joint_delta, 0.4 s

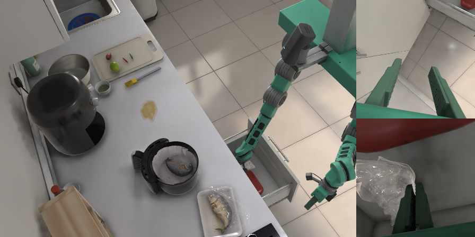R joints -19 16 4 27 149 61 103, 364 -157 193, 0 -21 -98, 100 -1 0, 4. L joints 32 -50 74 103 144 133 30, 357 395 754, 42 0 -91, -88 -25 -41, 50. Torso joints 27. Base. Camera 947 738 2280, -16 -56 -82, -89 43 -12

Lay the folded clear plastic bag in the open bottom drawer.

R503482521520494527482522 L500498503500498503498500 T498 B500500500
